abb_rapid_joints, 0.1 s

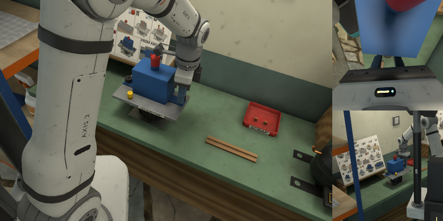R joints -53 16 113 0 50 71, 338 363 130, 0 0 -100, 31 95 0, 32. Torso joints 455. Base. Camera 206 -188 648, 11 68 -72, 99 -8 8
MoveAbsJ [-52.7,16.0,113.4,-0.3,50.4,71.1], vmax, fine, tool0;
g_MoveTo 32.4;
Set_torso [455.0];
Set_base [0.0,0.0,0.0];

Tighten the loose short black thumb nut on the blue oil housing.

MoveAbsJ [-52.5,16.0,113.4,-0.2,50.3,41.9], vmax, fine, tool0;
Set_base [0.1,0.1,0.0];
